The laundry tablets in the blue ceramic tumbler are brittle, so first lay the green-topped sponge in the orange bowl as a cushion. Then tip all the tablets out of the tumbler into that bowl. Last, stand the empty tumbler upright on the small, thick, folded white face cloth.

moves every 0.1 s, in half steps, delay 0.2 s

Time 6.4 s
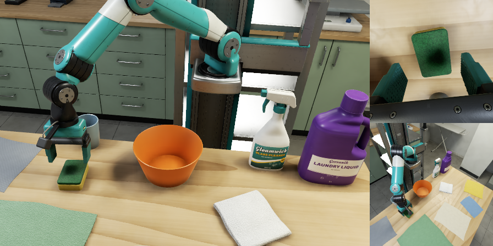C536 R428654414500598483400500499083e473552459

R499518498
R499536498
R497554499500498500500
R497560499
R497554499
R499538498
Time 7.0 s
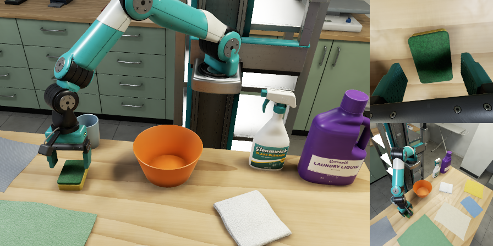C536 R427661414500599483400500499083e471557457

R502524499
R503512501
R501504502
hold
hold
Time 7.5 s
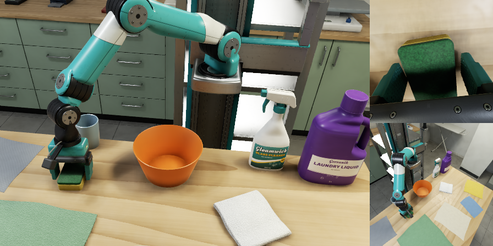C536 R427670414500599483400500498083e469563455

R500498500500500500465
hold
hold
hold
R500502500
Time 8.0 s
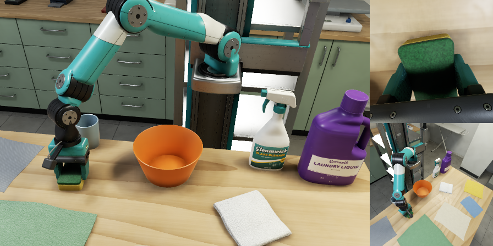C536 R427670414500599483400500498052e468563455

R500496500
R502488499
R510468501500498500500
R521448504500494500500
R542432507500492500500
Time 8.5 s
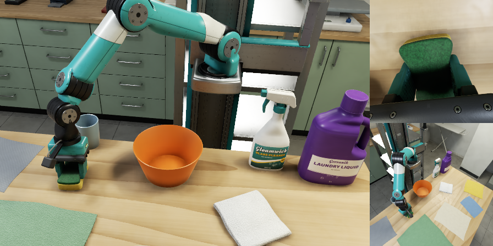C536 R427668414500599483400500498050e469562456

R563424511499488498500
R583422513499484498500
R594426516499482498500
R601438516499482498500
R606444518501482497500
